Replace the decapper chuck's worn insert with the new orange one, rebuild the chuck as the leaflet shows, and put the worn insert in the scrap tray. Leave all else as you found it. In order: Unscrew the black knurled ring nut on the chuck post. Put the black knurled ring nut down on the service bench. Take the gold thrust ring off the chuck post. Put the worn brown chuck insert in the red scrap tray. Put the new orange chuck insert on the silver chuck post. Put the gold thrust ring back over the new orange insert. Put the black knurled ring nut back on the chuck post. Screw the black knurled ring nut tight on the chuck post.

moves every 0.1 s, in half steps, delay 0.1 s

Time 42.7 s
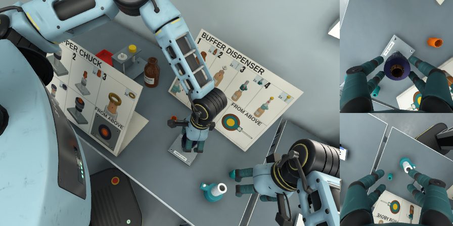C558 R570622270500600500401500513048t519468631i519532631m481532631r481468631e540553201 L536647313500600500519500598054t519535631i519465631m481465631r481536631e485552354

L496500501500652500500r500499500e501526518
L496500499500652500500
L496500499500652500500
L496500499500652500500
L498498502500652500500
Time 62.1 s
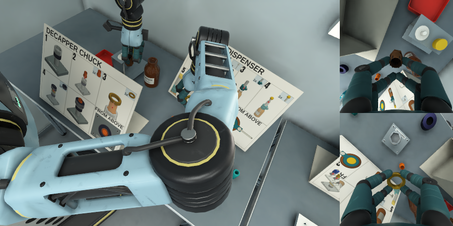C558 R533623336500600500401500487014t519485629i519515629m481515629r481484629e516555262 L483623377500600500514500599018t518516630i519482630m481494626r481505626e412548397

Ri502478489m503478489r502523488 Li501529486
Ri503478489m503478489r503523488 Li501529486
Ri503478489m503478489r503523488 Li501529486
Ri503478489m503478489r503523488 Li501529486
Ri503478489m503478489r503523488 Li501529486
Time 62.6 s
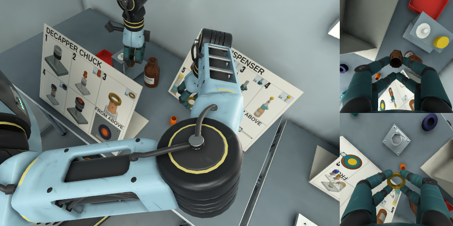C558 R533623336500600500401500487014t519485629i519515629m481515629r481484629e516555262 L483623377500600500514500599018t518516630i519482630m481494626r481505626e412548397

Ri503478489m503478489r503523488 Li501529486
Ri503478489m503478489r503523488 Li501529486
Ri503478489m503478489r503523488 Li501529486
Ri503478489m503478489r503523488 Li501529486
Ri503478489m503478489r503523488 Li501529486
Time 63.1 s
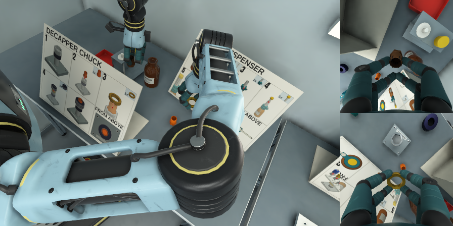C558 R534623336500600500401500487014t519485629i519515629m481515629r481484629e516555262 L483623377500600500514500599018t518516630i519482630m481494626r481505626e412548397

Ri503478489m503478489r503523488 L493480503i501529486
Ri503478489m503478489r503523488 L486456508i501529486
Ri503478489m503478489r503524488 L462448529i501529486
Ri503478489m503478489r503524488 L433458554i501529486
Ri503478489m503478489r503523488 L408486578i501529486
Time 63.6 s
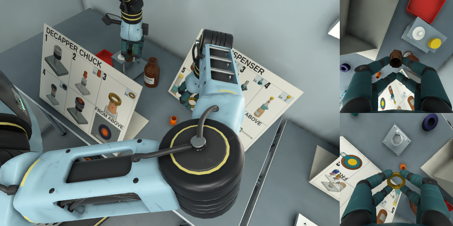C558 R534623335500600500401500487014t519485629i519515629m481515629r481485629e516555262 L479616381500600500514500599018t518516630i519482630m481494626r481505626e406545400

Ri503478489m503478489r503523488 L397514590i501529486
Ri503478489m503478489r503523488 L392534593i501529486
Ri503478489m503478489r503524488 L393544591i501529485
Ri503478489m503478489r503524488 L394546587
Rt498513495i503478489m503478489r503524488 L392548585e394548535
